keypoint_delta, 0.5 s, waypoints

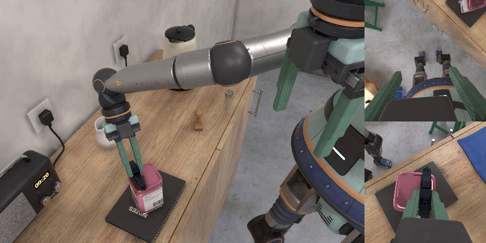R -117 609 458, 24 87 -44, -88 0 -47, 18. L 158 272 281, 0 100 0, -35 0 94, 80. Camera 764, 0 69 72, 100 0 0

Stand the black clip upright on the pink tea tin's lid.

R500505500493500496507500503 L500500500
